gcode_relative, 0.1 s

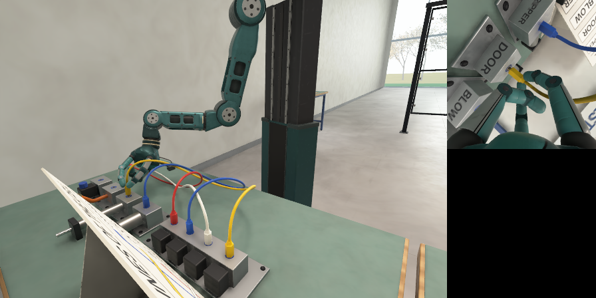R 532 35 86, 61 66 -44, 29 33 90, 19, tips 0 30 106, 11 6 152, -10 6 152. Base. Camera 540 733 387, -41 -86 -30, -89 44 -4

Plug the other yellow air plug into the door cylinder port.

G91 G1 X0.8 Y0.4 Z-0.8 A0.0 B0.0 C0.0 S4.5
